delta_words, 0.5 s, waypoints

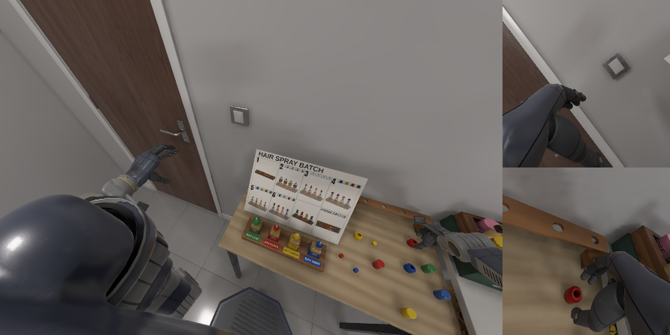R 661 683 227, 0 100 -1, 75 1 66, 46, tips 15 16 124, 24 77 125, 6 78 126, -10 40 66, -22 39 59. L -287 438 403, 27 71 66, -27 71 -65, 96, tips 15 12 123, 21 -106 124, 4 -106 125, -13 -107 122, -28 -104 102. Base. Camera 731, 0 74 67, 100 0 0

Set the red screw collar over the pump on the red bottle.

R down 27 away 1 close 12t500503501i499497500m500497499l500500500 L left 1 B500501500
